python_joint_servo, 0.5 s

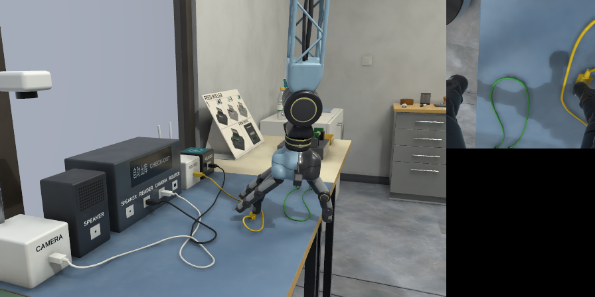R joints 8 51 -15 125 -19 -1 7, 534 -237 27, 4 -21 -98, 100 -7 6, 149, tips 0 -86 176, 30 125 157, 0 86 178, -30 125 157. Torso joints 605. Camera 603 678 382, 11 -97 -21, -99 -11 -1
arm.servo_j([0.134, 0.897, -0.258, 2.175, -0.325, -0.014, 0.119])
arm.gripper.move(0.149)
arm.move_thumb(0.000, -0.086, 0.176)
arm.move_index(0.030, 0.125, 0.157)
arm.move_middle(0.000, 0.086, 0.178)
arm.move_ring(-0.030, 0.125, 0.157)
torso.move(0.605)

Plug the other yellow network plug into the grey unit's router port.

arm.servo_j([0.162, 0.878, -0.211, 2.104, -0.332, 0.183, 0.099])
arm.gripper.move(0.146)
arm.move_middle(0.000, 0.084, 0.179)
arm.move_ring(-0.030, 0.124, 0.157)
